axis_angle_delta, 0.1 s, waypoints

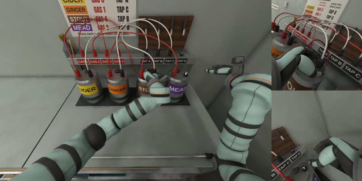R 571 -333 299, 85 38 -38, 41 -91 0, 31, tips 13 17 105, 17 61 105, 3 61 105. L 660 -106 223, 82 -50 -28, -53 -84 -6, 33, tips 13 -16 104, 18 -62 105, 3 -60 105. Base. Head 0 32. Camera 197 -7 537, 72 0 -70, 0 -100 0

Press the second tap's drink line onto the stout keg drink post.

right position: 0.0 0.1 0.1; rotation: -0.29 -0.09 -0.95 0.3; gripper: 3.1; thumb: 0.0 0.0 0.0; middle: -0.1 0.0 0.0
left position: 0.1 0.2 0.1; rotation: 0.92 0.39 -0.06 0.4; gripper: 3.5; thumb: 0.0 0.0 0.0; index: 0.0 -0.1 0.0; middle: 0.1 -0.6 0.1
base: 0.1 -0.1 0.0
head: -0.1 0.0
